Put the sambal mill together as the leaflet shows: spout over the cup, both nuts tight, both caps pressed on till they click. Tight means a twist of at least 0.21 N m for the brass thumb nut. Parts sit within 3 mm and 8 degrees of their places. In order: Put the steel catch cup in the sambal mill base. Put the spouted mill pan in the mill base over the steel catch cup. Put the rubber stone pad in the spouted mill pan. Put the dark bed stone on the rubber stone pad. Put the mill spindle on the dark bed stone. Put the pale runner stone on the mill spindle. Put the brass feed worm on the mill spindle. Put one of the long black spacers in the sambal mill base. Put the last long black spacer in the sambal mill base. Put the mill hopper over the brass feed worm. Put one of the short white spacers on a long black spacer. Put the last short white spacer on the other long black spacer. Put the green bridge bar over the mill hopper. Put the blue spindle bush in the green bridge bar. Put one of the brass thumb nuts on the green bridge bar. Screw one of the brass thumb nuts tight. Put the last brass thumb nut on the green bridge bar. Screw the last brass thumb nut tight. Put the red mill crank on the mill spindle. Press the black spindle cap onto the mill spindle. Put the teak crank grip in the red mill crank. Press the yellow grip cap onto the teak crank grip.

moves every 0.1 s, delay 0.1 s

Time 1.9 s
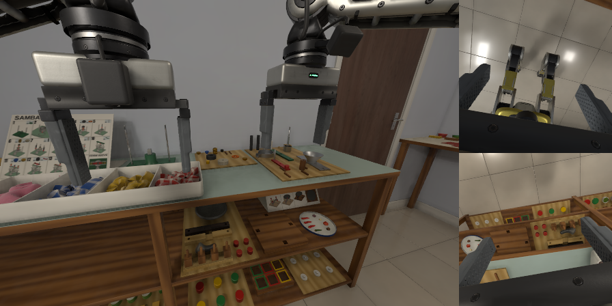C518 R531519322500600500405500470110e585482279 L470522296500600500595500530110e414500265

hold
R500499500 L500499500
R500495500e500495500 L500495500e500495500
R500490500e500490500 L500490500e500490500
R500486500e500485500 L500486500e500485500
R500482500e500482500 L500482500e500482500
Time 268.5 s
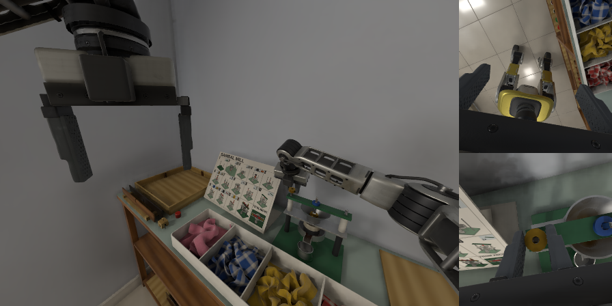C518 R563583388530587540579500439027e591546311 L470521297500600500595500531110e415500265

R499502500
hold
hold
hold
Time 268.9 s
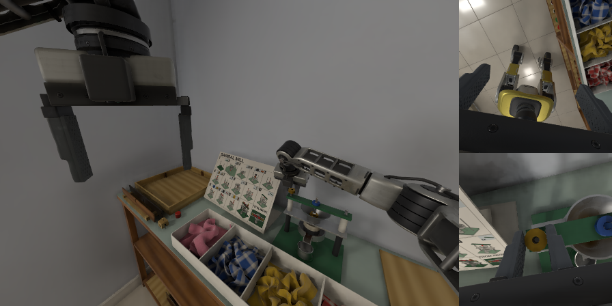C518 R563583388531587539579500439027e591547311 L470521297500600500595500530110e415500265

R500502500
R500505500
R500506500
R500505500
hold
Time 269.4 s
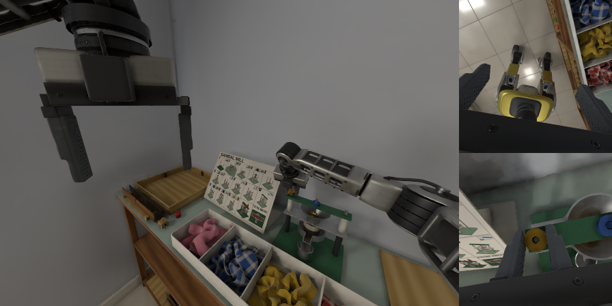C518 R563585388531587539579500439027e591547311 L470521297500600500595500530110e415500265

hold
hold
R500502500500500500515
R500502500500500500508
hold
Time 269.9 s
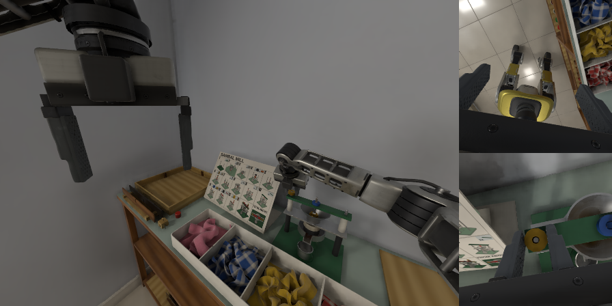C518 R563586388531587539579500439041e591547311 L470521297500600500595500530110e415500266

hold
R500500500498500502500
R499500500494500505500
R498500499490500508500
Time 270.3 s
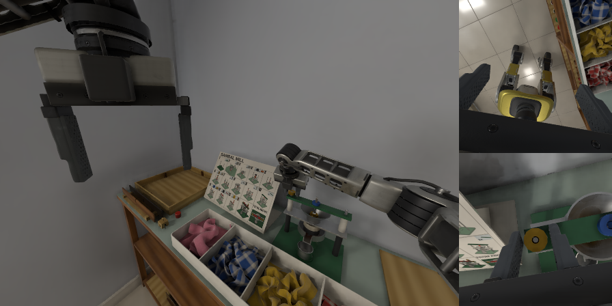C518 R563586388530587538579500439035e591548311 L470521297500600500595500531110e415500265

R499501499488500509500
R499501499488500510500
R499500499488500510500
R499500498488500509500
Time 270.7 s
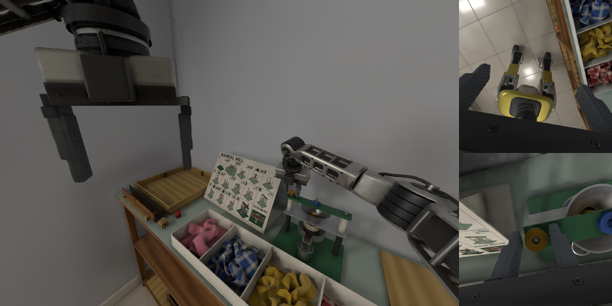C518 R563586388517596523579500438035e587546313 L470521297500600500595500531110e415500265

R499500498488500509500
R499500499490500508500
R499500500492500507500
R499500499494500504500
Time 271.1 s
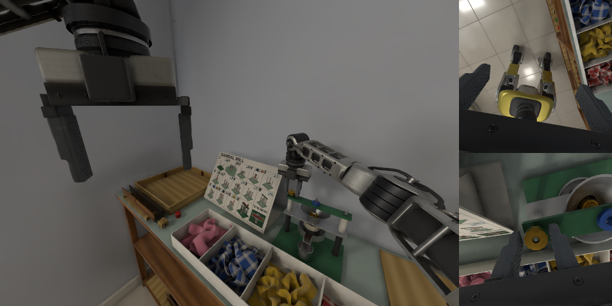C518 R562586387504600505579500439035e580544316 L470521297500600500595500531110e415500265

hold
R500500500500500500500
hold
R500501500500500500465
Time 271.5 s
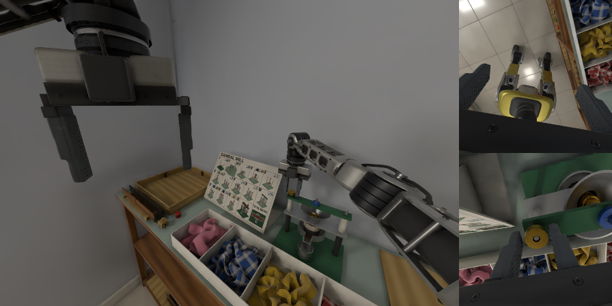C518 R562586387500600500579500439035e576543317 L470521297500600500595500530110e415500265

hold
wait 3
R499502500
hold
hold
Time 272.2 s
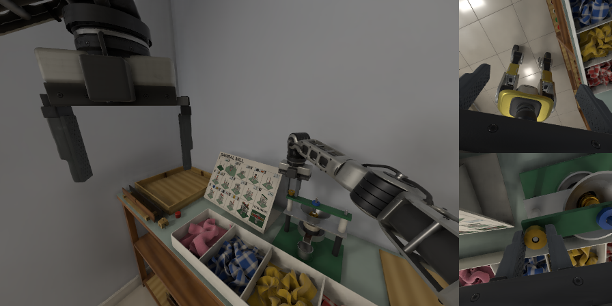C518 R562586387500600500579500439027e576543317 L470521297500600500595500530110e415500266

R499503500500508500500
R500503500500518500500
R500503500500530500500
R499503500500541500500
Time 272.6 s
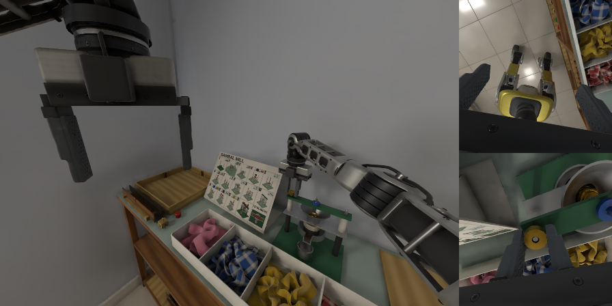C518 R562586387500600500566500425027e576543317 L470521297500600500595500530110e415500266

R499502500500546500500
R499502500500547500500
R499502500500548500500
R499502500500548500500
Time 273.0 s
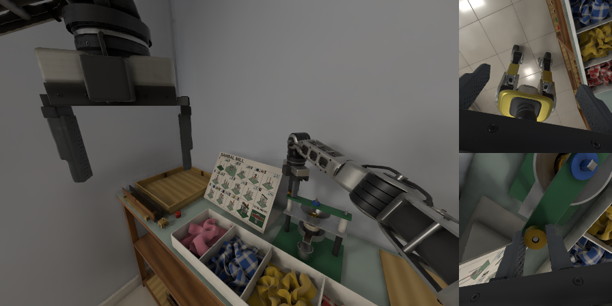C518 R562586387500600500503500400027e576544317 L470521297500600500595500531110e415500266

R499502500500547500500
R499502500500547500500
R500502500500547500500
R500502500500544500500
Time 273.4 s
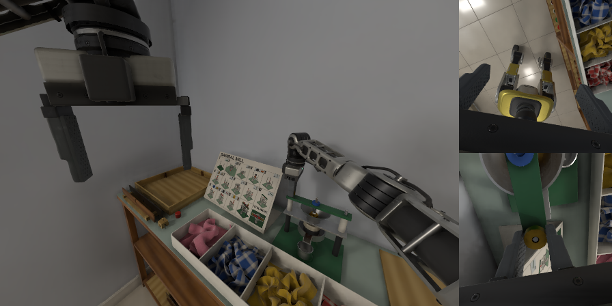C518 R562586387500600500437500423027e576544317 L470521297500600500595500531110e415500266

R500502501500528500500
hold
R500502501500502500500
hold
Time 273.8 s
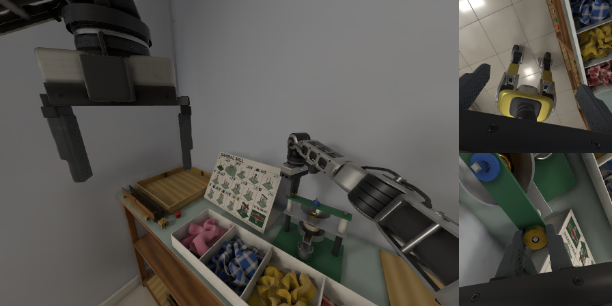C518 R562586387500600500415500448027e575544318 L470521297500600500595500531110e415500266

R500502500500500500515
R500502500500500500508
hold
hold
R500500500500499500500
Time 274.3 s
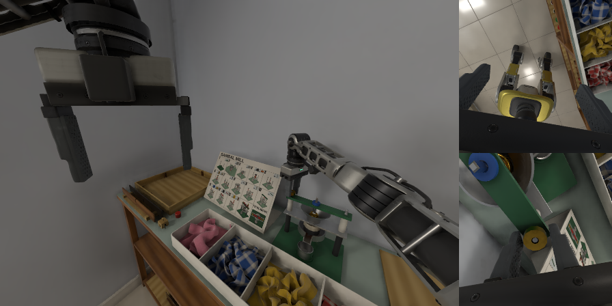C518 R562587387500600500415500448035e576545317 L470521297500600500595500530110e415500265

R501499500500493500500
R501498501500483500500
R501499500500467500500
R500500500500453500500
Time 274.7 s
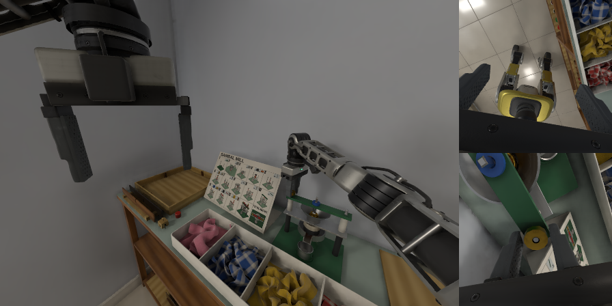C518 R562587387500600500422500437035e576544317 L470521297500600500595500531110e415500265

R500500500500448500500
R500500500500447500500
R500500500501446500500
R500500500501446500500
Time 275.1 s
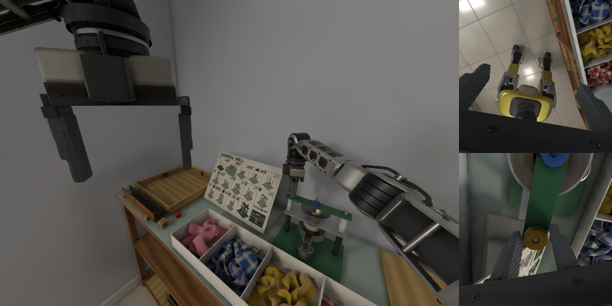C518 R562587387500600500487500401035e576544317 L470521297500600500595500530110e415500265

R500500500500446500500
R500499501500446500500
R499500500500446500500
R500500500500446500500
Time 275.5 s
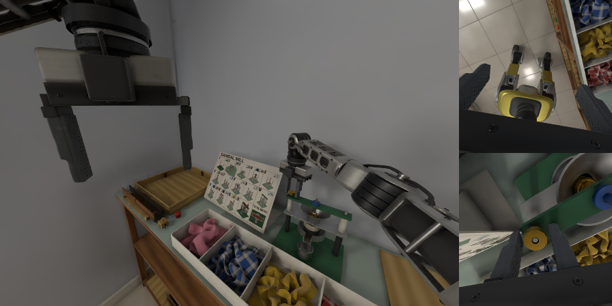C518 R563586387500600500564500423035e577543317 L470521297500600500595500530110e415500265

R501500500500447500500
R500500500500447500500
R499500500500446500500
R500500500500446500500
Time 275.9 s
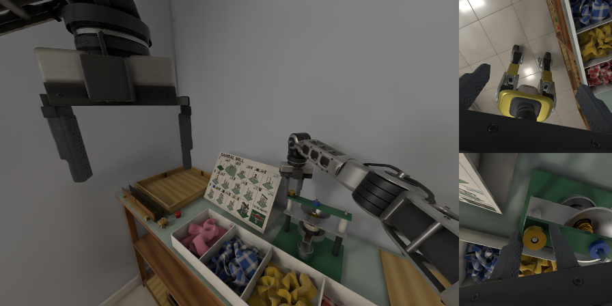C518 R562587387500600500600500494035e577542317 L470521297500600500595500531110e415500265

R500500500500446500500
R500500500500446500500
R500500500500447500500
R500500500500447500500
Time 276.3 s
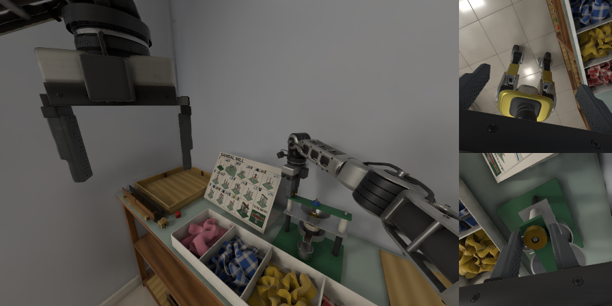C518 R562587387500600500571500570035e577542317 L470521297500600500595500531110e415500265

R500500500500446500500
R500500500500446500500
R500500500500446500500
R500500500500446500500
